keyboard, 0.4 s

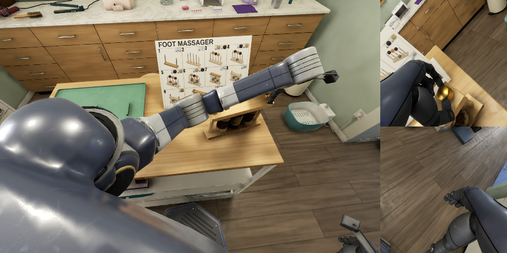R 408 558 -50, -19 98 -8, 91 21 35, 96, tips 15 -12 123, 21 106 124, 4 106 125, -13 107 122, -28 104 102. L 297 424 428, 0 100 0, -15 0 -99, 12, tips 18 -27 107, 18 -65 108, 6 -45 63, -10 -43 56, -22 -42 51. Base. Head 33 56. Camera 1446, 0 83 56, 100 0 0

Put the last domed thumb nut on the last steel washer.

L> d1 w1 e18 x12
